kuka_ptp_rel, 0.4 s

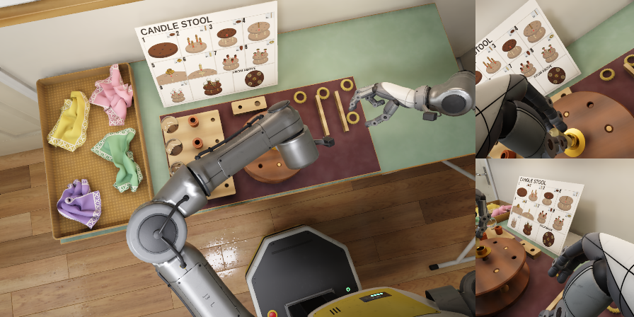R joints 47 75 -47 99 -69 45 -167, 590 -220 202, -20 54 -82, 94 34 0, 48, tips 13 19 134, 25 83 136, 6 83 135, -11 44 71. L joints 99 46 -86 100 -104 73 -101, 599 34 207, -14 0 -99, -99 0 14, 5, tips 17 -38 133, 26 -57 135, 6 -62 135, -11 -47 60. Torso joints 680. Base. Camera 423 217 1087, 17 -6 -98, -30 -95 0

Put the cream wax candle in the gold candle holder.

L: PTP_REL {A1 0.46, A2 0.09, A3 -1.12, A4 5.93, A5 -9.42, A6 0.02, A7 8.67}
L: GRIP(0.0)
L: SET_thumb({thumb_x -1.0, thumb_y 0.1, thumb_z 0.3})
